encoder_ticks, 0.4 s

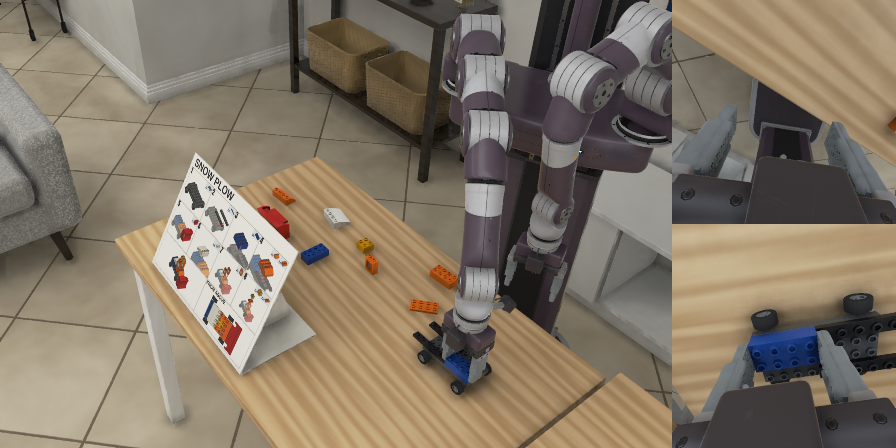R joints -24 94 -6 53 0 38 47, 528 20 56, 0 0 -100, -39 -92 0, 63. L joints -26 38 58 93 0 -9 26, 281 80 93, 0 0 -100, 0 -100 0, 88. Torso joints 832. Base. Camera 1451 225 1159, -68 -37 -63, -49 87 1
1774,3122,1983,2656,2046,2475,2584,63,1748,2485,2703,3106,2052,1945,2343,88,832,0,0,2048

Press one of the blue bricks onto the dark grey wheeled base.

1773,3117,1986,2662,2045,2472,2586,51,1746,2482,2704,3108,2054,1944,2343,88,832,0,0,2048
